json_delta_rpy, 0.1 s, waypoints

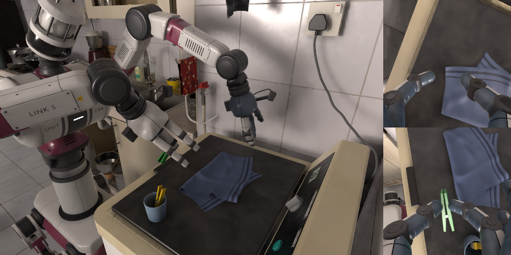R 612 32 140, 8 55 -83, 99 -14 0, 6, tips 0 -15 144, 23 78 145, 0 9 146, -23 78 145. L 732 280 83, 29 10 -95, 33 -95 0, 33, tips 0 27 145, 23 -100 131, 0 -24 147, -23 -100 131. Camera 988 -352 459, -55 70 -46, 80 60 -3

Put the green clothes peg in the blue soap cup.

{"right": {"position": {"x": 17.8, "y": -44.6, "z": 0.7}, "rotation": {"roll": 13.2, "pitch": -1.7, "yaw": -3.1}, "grip": 0.00, "thumb": {"thumb_x": 0.0, "thumb_y": 6.6, "thumb_z": -2.6}, "index": {"index_x": 0.0, "index_y": 0.1, "index_z": -0.1}, "middle": {"middle_x": 0.0, "middle_y": -11.1, "middle_z": -4.6}, "ring": {"ring_x": 0.0, "ring_y": -0.6, "ring_z": 0.3}}, "left": {"position": {"x": 0.5, "y": -0.1, "z": -0.1}, "rotation": {"roll": 0.0, "pitch": 0.1, "yaw": 0.0}, "thumb": {"thumb_x": 0.0, "thumb_y": -0.1, "thumb_z": 0.2}, "index": {"index_x": 0.0, "index_y": -3.0, "index_z": -3.0}, "middle": {"middle_x": 0.0, "middle_y": -0.3, "middle_z": 0.1}, "ring": {"ring_x": 0.0, "ring_y": -3.0, "ring_z": -3.0}}}
